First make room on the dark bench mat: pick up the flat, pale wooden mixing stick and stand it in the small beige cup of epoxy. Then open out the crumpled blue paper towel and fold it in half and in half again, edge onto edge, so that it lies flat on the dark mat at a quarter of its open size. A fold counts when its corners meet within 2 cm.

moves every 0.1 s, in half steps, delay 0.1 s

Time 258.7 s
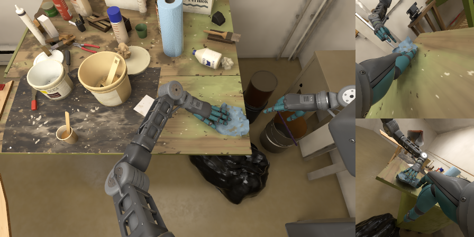C562 R589679345473596509406472519058t515496625i515596626m506544575r490540566e688612279 L522704354521598505406519529029t556396574i527357597m504346601r482355597e457657281

R462476517497480470500t500503500i500496500
R462478517498480471500t500505500i500496500
R464476515498480471500t500504500i500496500 Lm502529523
R462476517498480471500t500509500i500496500 Li498520516
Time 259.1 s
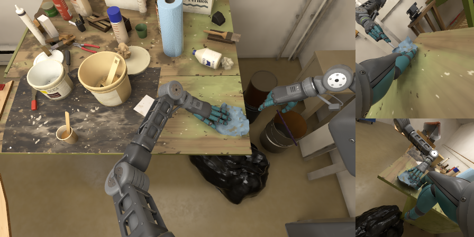C562 R583674349492600504401492506050t515502625i515590626m506544575r490540566e679606292 L522704354521598505406519529029t556396574i527357597m504346601r482355597e457657281

R461476515497478470500t500509500i500496500e431460558
R461480515496478472500t500503500i500496500e425462556
R456490512497478477500t500503500i500496500
R452506510498480484500t500502500i500496500 Li498521517
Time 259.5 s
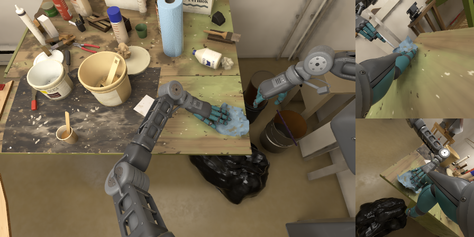C562 R577669353512599502401512491041t515509625i515585626m506544575r490540566e666599304 L522704354521598505406519529030t556396574i527357597m505346601r482355597e457656281

R445520505499478493500t500508500i500492500m500500498r500500499 Lm501530523
R442530504500478497500t500502500i500498500m500500499
R446534502500480500500t501510499i501488499m500500499r500500499
R454538500500484500500t500498500i500502500m500500501r500500501
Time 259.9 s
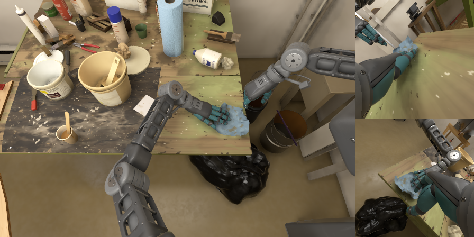C562 R567673355517599503404517477033t515514625i515580626m506544574r490540566e653600312 L522704354521598505406519529029t556396574i527357597m505346601r482355597e457656281

R474542500r500500501e474520512
R490544497i499507500e485512507
R500540497e498514501 Li498521518
R500532497e498514501
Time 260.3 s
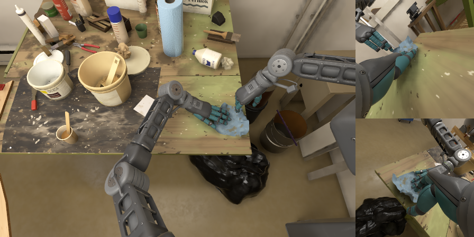C562 R562681355517598504406517472035t515513625i515581625m506544574r490540566e646603315 L522704354521598505406519529029t556396574i527357597m505346601r482355597e457656281

R500516497
hold
hold
hold
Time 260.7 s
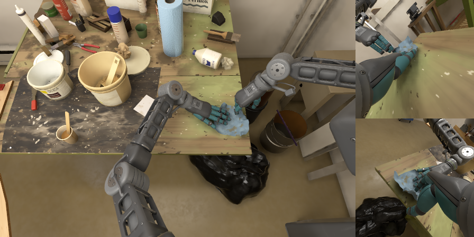C562 R563684355517599504406517472036t515512625i515582625m506544574r490540566e646605315 L522704354521598505406519529029t556396574i527357597m504346601r482355597e457656281

R498502497 Li498520517
hold
R498508497
R499516498
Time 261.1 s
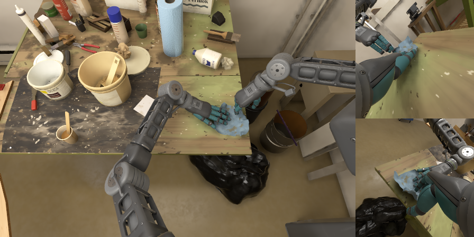C562 R562685355516599504406517472036t515512625i515582625m506544574r490540566e646606315 L522704354521598505406519529029t556396574i527357597m504346601r482355597e457656281

R499524498
R499526498
R500526497
R502522499
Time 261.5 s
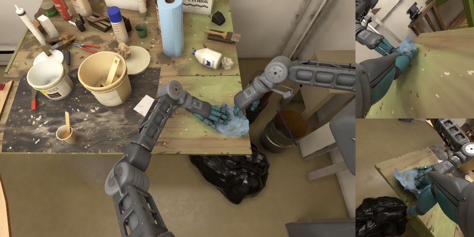C562 R563689355517599504406517472036t515512625i515582625m506544574r490540566e646608316 L522704354521598505406519529029t556396574i527357597m504346601r482355597e457656281

R507514502
R511506504
R515502506
R514502505
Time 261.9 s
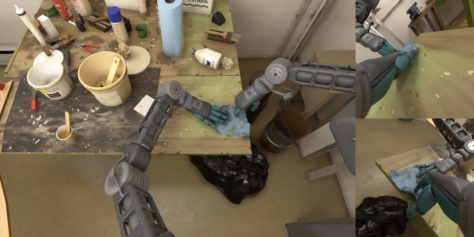C562 R564691356516599504406517472036t515512625i515582625m506544574r490540566e646609315 L522704354521598505406519529029t556396574i527357597m504346601r482355597e457656281

R515502506
R516502508 Li498520517
R519502508i501493500
R519502508i501490500
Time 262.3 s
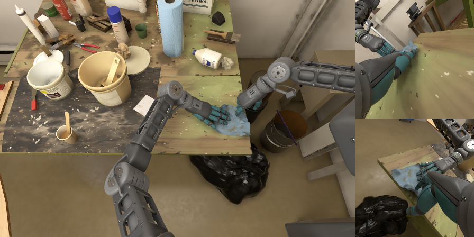C562 R567691357516599504406517471040t515512625i515590625m506544574r490540566e647610315 L522704354521598505406519529029t556396574i526357597m504346601r482355597e457656281

R520502510i500486501e506494498
R520502510i500483501 Lm503529523
R524502512502500499500i500479500
R518502506i501487499 Li499520516
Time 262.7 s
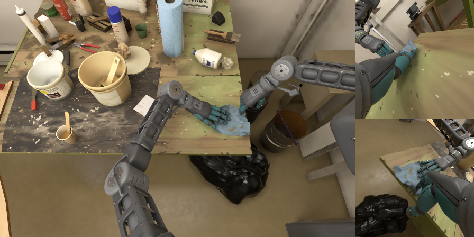C562 R570691359516599504406516471038t515512625i515585626m506544574r490540566e649609314 L522704354521598505406519529029t556396574i527357597m504346601r482355597e457656281

R519504508
R520506510i501483499 Lm503530523
R523508510i501481499
R524510512i501479498
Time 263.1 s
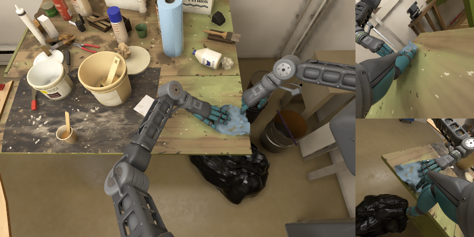C562 R572691360515599504406516471040t515512625i515590625m506544574r490540566e650610314 L522704354521598505406519528030t556396574i526357597m504346601r482355597e457656281

R527512512i501476498 Li500520517
R528512513i501472498
R530514512i501469498
R531516514i501468497 Li501520517m504530523
